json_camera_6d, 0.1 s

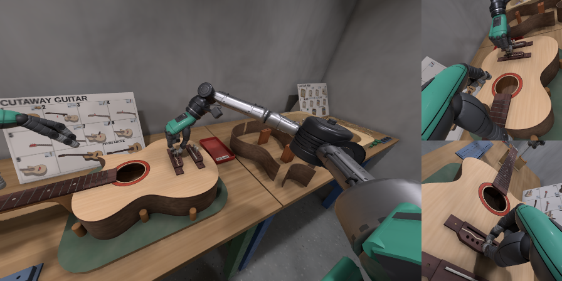R -118 36 502, -12 85 50, -89 13 -44, 0, tips 15 39 124, 16 57 125, 7 45 63, -10 43 56, -22 41 51. L -339 40 278, 21 79 58, -51 60 -62, 96, tips 15 12 123, 21 -106 124, 4 -106 125, -13 -107 122, -28 -104 102. Base. Camera 1305, 6 -84 -53
{"right": {"position": [-0.118, 0.036, 0.502], "rotation": [0.448, 0.501, -0.740, -0.886, 0.135, -0.445], "gripper": 0.000, "thumb": [0.015, 0.039, 0.124], "index": [0.016, 0.057, 0.125], "middle": [0.007, 0.045, 0.063], "ring": [-0.010, 0.043, 0.056], "little": [-0.022, 0.041, 0.051]}, "left": {"position": [-0.339, 0.040, 0.278], "rotation": [0.836, 0.164, -0.524, -0.507, 0.597, -0.622], "gripper": 0.096, "thumb": [0.015, 0.012, 0.123], "index": [0.021, -0.106, 0.124], "middle": [0.004, -0.106, 0.125], "ring": [-0.013, -0.107, 0.122], "little": [-0.028, -0.104, 0.102]}, "base": [0.000, 0.000, 0.000]}

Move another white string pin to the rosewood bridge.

{"right": {"position": [-0.116, 0.025, 0.496], "rotation": [0.448, 0.501, -0.740, -0.886, 0.135, -0.445], "gripper": 0.000, "thumb": [0.016, 0.047, 0.121], "index": [0.017, 0.050, 0.122], "middle": [0.007, 0.045, 0.063], "ring": [-0.010, 0.043, 0.056], "little": [-0.021, 0.041, 0.051]}, "left": {"position": [-0.339, 0.040, 0.278], "rotation": [0.836, 0.164, -0.524, -0.507, 0.597, -0.622], "gripper": 0.096, "thumb": [0.015, 0.012, 0.123], "index": [0.021, -0.106, 0.124], "middle": [0.004, -0.106, 0.125], "ring": [-0.013, -0.107, 0.122], "little": [-0.028, -0.104, 0.102]}, "base": [0.000, 0.000, 0.000]}
